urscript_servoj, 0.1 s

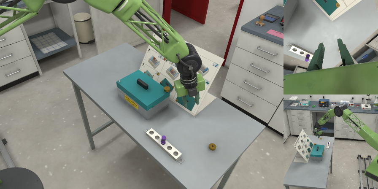R joints 3 59 76 0 32 88, 1085 -51 136, 22 -1 -98, 98 -1 22, 40. Torso joints 816. Base. Camera 765 -669 818, 12 72 -68, 98 -17 -1
servoj([0.0505, 1.0374, 1.3256, 0.0042, 0.5571, 1.5275])
rq_move(157)
set_torso([0.816])
set_base([0.000, 0.000, 0.0000])

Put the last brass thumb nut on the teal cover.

servoj([0.0916, 1.0851, 1.2230, -0.0052, 0.6341, 1.1893])
set_base([0.000, 0.000, -0.0001])
